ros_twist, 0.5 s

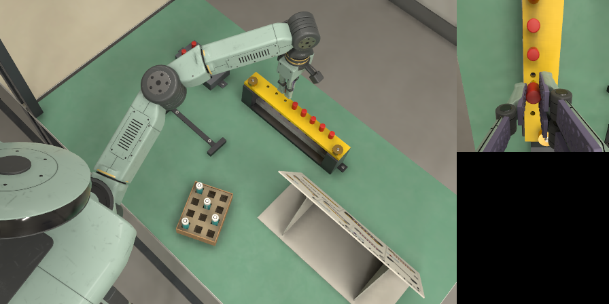R 820 -217 168, 0 0 -100, -98 21 0, 13. Base. Camera 49 -445 1367, 38 20 -90, 52 -85 3

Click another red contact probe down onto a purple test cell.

twist: {linear: {x: 0.000, y: -0.003, z: -0.015}, angular: {x: 0.00, y: 0.00, z: 0.00}}
gripper: {position: 0.000}
cmd_vel: {linear: {x: 0.000, y: 0.000}, angular: {z: 0.000}}
